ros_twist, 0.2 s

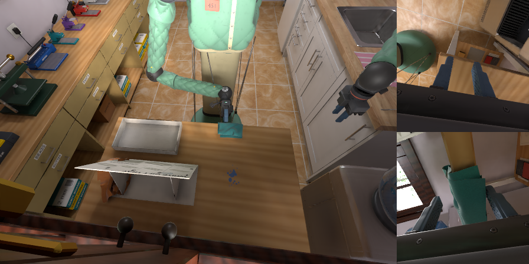R 420 63 -4, 99 5 -14, -14 -1 -99, 75. L 507 515 228, 0 0 -100, 100 3 0, 33. Base. Camera 1025 19 868, -52 -10 -85, -11 99 -5

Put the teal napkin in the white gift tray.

right_twist: {linear: {x: -0.004, y: -0.002, z: 0.024}, angular: {x: 0.00, y: 0.00, z: 0.00}}
right_gripper: {position: 0.069}
left_twist: {linear: {x: 0.000, y: 0.000, z: 0.000}, angular: {x: 0.00, y: 0.00, z: 0.00}}
left_gripper: {position: 0.033}
cmd_vel: {linear: {x: 0.000, y: 0.000}, angular: {z: 0.00}}
